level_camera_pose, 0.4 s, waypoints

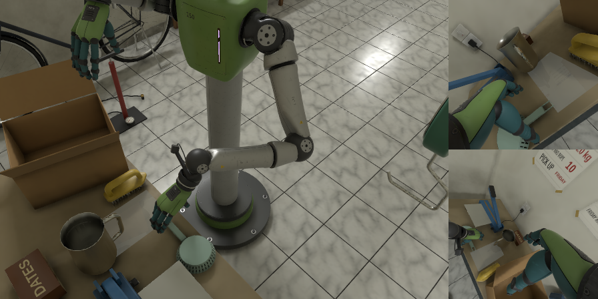R -299 541 776, 0 100 0, -31 0 -95, 96, tips 15 -12 123, 21 106 124, 4 106 125, -13 107 122, -28 104 102. L -165 983 606, 0 100 0, 80 0 60, 96, tips 15 11 124, 21 -104 125, 4 -104 125, -12 -105 122, -28 -103 103. Camera 1081, 0 75 66, 100 0 0
R425635444500600500469500405096t500500500i500500500m500500500r500500500l500500500 L459746402500600500580500560096t500500500i500500500m500500500r500500500l500500500

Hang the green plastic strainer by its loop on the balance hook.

L459761402500600500580500560062t500480501i500520501m500520500r500520500l501511505
